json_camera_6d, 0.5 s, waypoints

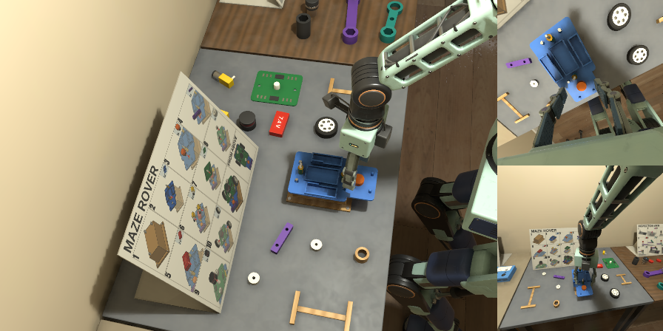R 231 5 1176, 8 52 85, 48 -77 43, 66. Base. Camera 1140, -8 -52 -85
{"arm": {"position": [0.231, 0.005, 1.176], "rotation": [-0.874, -0.373, 0.311, 0.479, -0.768, 0.426], "gripper": 0.066}, "base": [0.000, 0.000, 0.000]}

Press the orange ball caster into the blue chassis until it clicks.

{"arm": {"position": [0.220, -0.001, 1.170], "rotation": [-0.669, -0.597, 0.443, 0.737, -0.613, 0.285], "gripper": 0.070}, "base": [0.000, 0.000, 0.000]}
